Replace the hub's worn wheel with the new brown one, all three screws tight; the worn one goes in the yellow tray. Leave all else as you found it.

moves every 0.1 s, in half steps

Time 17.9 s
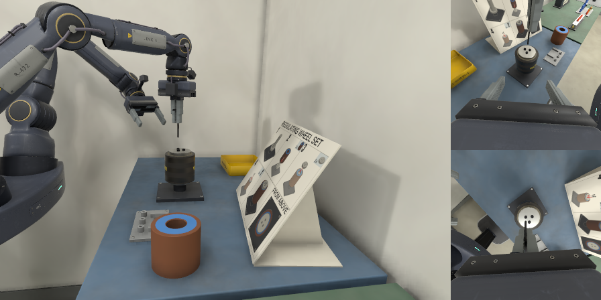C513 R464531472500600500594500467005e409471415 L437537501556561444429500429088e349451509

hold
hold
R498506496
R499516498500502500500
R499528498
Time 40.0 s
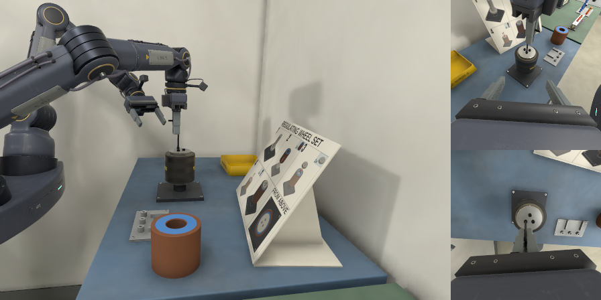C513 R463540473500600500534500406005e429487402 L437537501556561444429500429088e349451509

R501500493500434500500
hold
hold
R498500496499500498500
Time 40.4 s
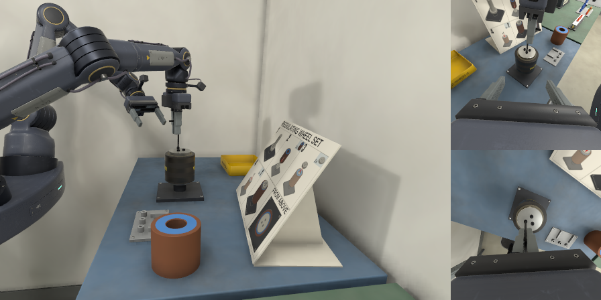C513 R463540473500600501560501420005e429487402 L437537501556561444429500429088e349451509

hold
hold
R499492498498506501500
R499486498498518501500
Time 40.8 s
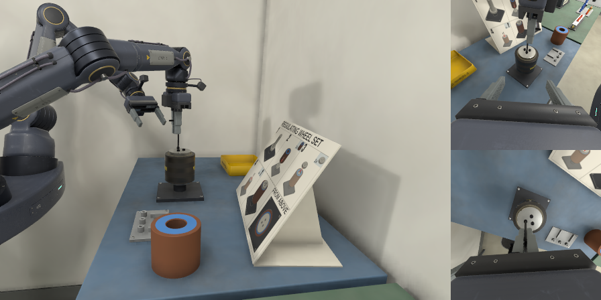C513 R463539473499600500557500418005e429487402 L437537501556561444429500429088e349451509

R497486499500556500500
R495494503502592499500e496494505
R496498505499608498500
R498498505500612500500
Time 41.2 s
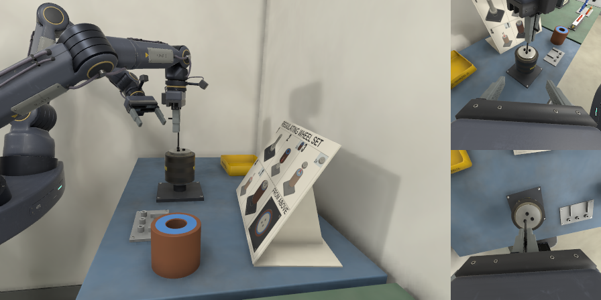C513 R463538474500600499492499400005e428486404 L437537501556561444429500429088e349451509

R500496504502612499500
R499498503500612500500
R501498502500610500500
R504498503500610500500e495500512
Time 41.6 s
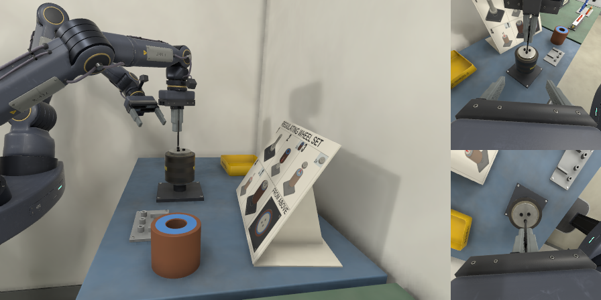C513 R463538475500600500420500440005e425483406 L437537501556561444429500429088e349451509

R504498500500614500500
R504500498500614500500
R504498498500614500500
R505498497500614500500
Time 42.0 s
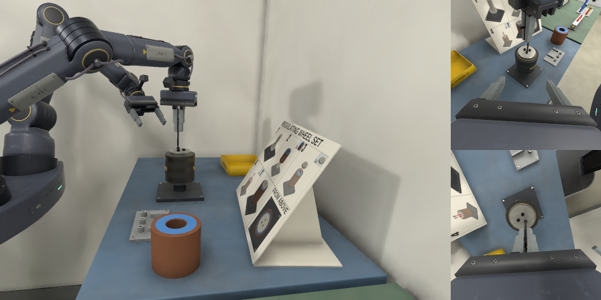C513 R465538475500600500401500512005e423482409 L437537501556561444429500429088e349451509

R504498495500610500500
R503498494500614500500
R502498492500612500500e495496503
R501498493500610500500
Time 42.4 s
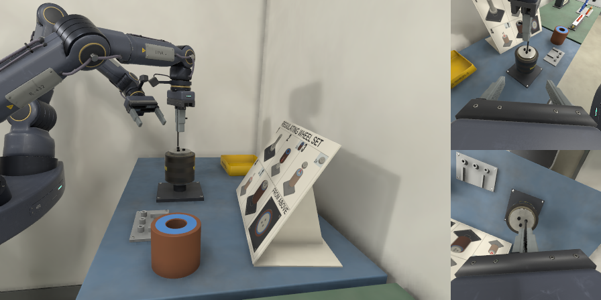C513 R466538474499600500443500582005e421480410 L437537501556561444429500429088e349451509

R501498493500612500500
R498498492500612500500
R497498490499614498500
R495498491499614498500
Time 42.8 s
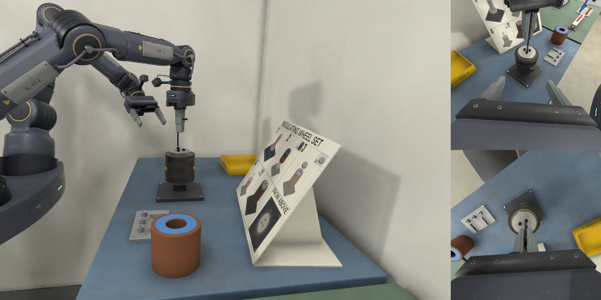C513 R466538473500600499535501594005e418478411 L437537501556561444429500429088e349451509

R496498493502612499500e491490500
R494498494502612499500e493490499
R492498493500614500500
R493498495500608500500
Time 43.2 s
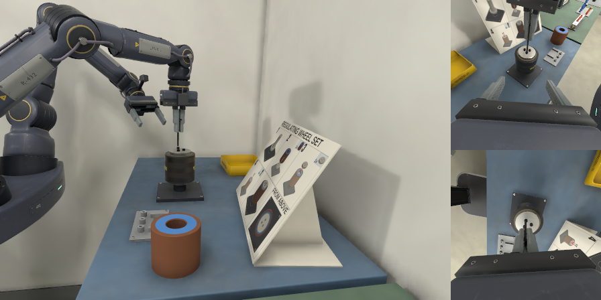C513 R465538472500600500593500536005e416475411 L437537501556561444429500429088e349451509

R495498496500584500500
R495500496500558500500
R496506497502528499500
R496512497
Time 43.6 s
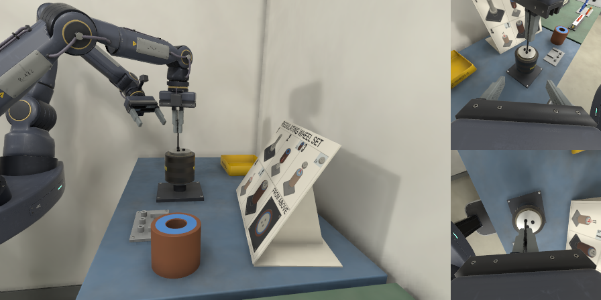C513 R464539472500600500600500501005e413473412 L437537501556561444429500429088e349451509

R499510498500492500500
R501502497498474501500
R502500499500438500500
R504500498500402500500
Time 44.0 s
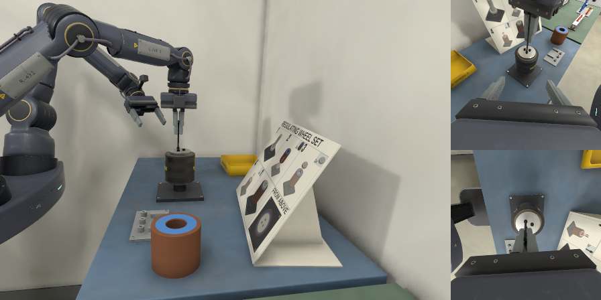C513 R465540472500600500594500534005e415474412 L437537501556561444429500429088e349451509

R504500500500386500500
R503500501500384500500
R501500502500386500500e521520493
R501500502500384500500
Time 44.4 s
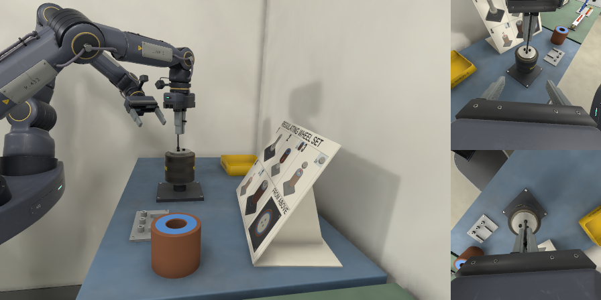C513 R466540473500600500545500589005e418477410 L437537501556561444429500429088e349451509

R499500503501384502500
R497500504500386500500
R495500503500384500500
R495500503498384501500
